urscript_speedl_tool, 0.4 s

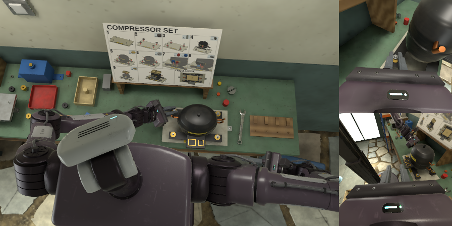R 274 1089 171, -89 40 23, 26 0 97, 24. L 21 1282 446, 78 53 33, 40 -1 -92, 12. Base. Camera 1339, 0 95 32, 100 0 0

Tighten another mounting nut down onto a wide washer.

speedl(in_tool([0.000, 0.000, 0.000, 0.00, 0.00, 0.00]), a=5) # right
rq_move(199) # right
speedl(in_tool([0.000, -0.002, 0.001, -0.54, 0.01, 0.34]), a=5) # left
rq_move(255) # left
set_base([0.000, 0.000, 0.000])
